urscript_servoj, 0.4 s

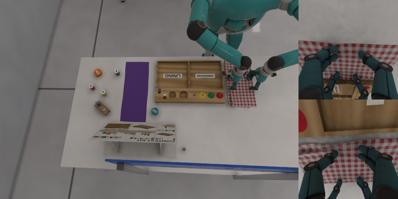R joints 135 45 -108 98 -71 64 73, 498 -42 18, 0 0 -100, -100 0 0, 49, tips 0 -34 145, 12 33 147, -12 33 147. L joints 107 56 -74 104 -87 78 71, 499 72 19, 0 -17 -99, 100 0 0, 50, tips 0 34 145, 12 -33 147, -12 -33 147. Torso joints 368. Base. Camera 1070 -409 1216, -35 -10 -93, -5 99 -9
servoj([2.3475, 0.7799, -1.8934, 1.7073, -1.2387, 1.1133, 1.2704]) # right
rq_move(155) # right
set_thumb([0.000, -0.034, 0.145]) # right
set_index([0.012, 0.033, 0.147]) # right
set_middle([-0.012, 0.033, 0.147]) # right
servoj([1.8627, 0.9848, -1.2865, 1.8172, -1.5208, 1.3551, 1.2406]) # left
rq_move(155) # left
set_thumb([0.000, 0.034, 0.145]) # left
set_index([0.012, -0.033, 0.147]) # left
set_middle([-0.012, -0.033, 0.147]) # left
set_torso([0.368])
set_base([0.000, 0.000, 0.0000])

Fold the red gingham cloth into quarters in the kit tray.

servoj([2.3465, 0.7790, -1.8948, 1.7077, -1.2416, 1.1112, 1.2720]) # right
rq_move(154) # right
servoj([1.8668, 0.9593, -1.2894, 1.8051, -1.5301, 1.3537, 1.2546]) # left
rq_move(153) # left
set_index([0.012, -0.034, 0.147]) # left
set_base([0.000, 0.000, 0.0001])
